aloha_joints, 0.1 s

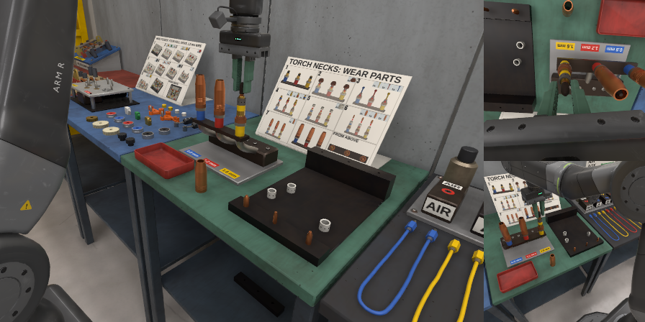R joints -14 36 55 0 89 -167, 631 79 233, 0 0 -100, -2 100 0, 19. Torso joints 413. Base. Camera 56 -346 390, 73 52 -45, 60 -80 5
[-0.250, 0.627, 0.965, 0.001, 1.548, -2.916, 0.17, 0.413, 0.000, 0.000, 0.000]

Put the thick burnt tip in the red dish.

[-0.250, 0.628, 0.964, 0.001, 1.549, -2.790, 0.23, 0.413, 0.000, 0.000, 0.000]
